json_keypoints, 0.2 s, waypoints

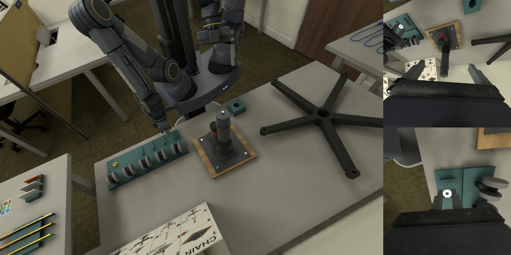R 200 -339 741, 0 0 -100, 98 -20 0, 21. L 282 -70 1014, 43 -29 -85, 55 83 0, 110. Base. Camera 737 -421 1426, -56 22 -80, 57 80 -18
{"right": {"points": [200.4, -339.5, 860.8, 180.2, -335.4, 740.8, 220.4, -343.5, 740.8]}, "left": {"points": [229.6, -34.7, 1115.8, 317.7, -15.9, 1013.3, 245.8, -123.9, 1013.9]}, "base": [0.0, 0.0, 0.000]}

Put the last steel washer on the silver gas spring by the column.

{"right": {"points": [200.8, -339.9, 894.1, 181.6, -335.9, 774.1, 220.1, -343.8, 774.1]}, "left": {"points": [229.4, -34.3, 1115.9, 317.4, -15.6, 1013.4, 245.6, -123.4, 1014.0]}, "base": [0.1, 0.0, 0.000]}
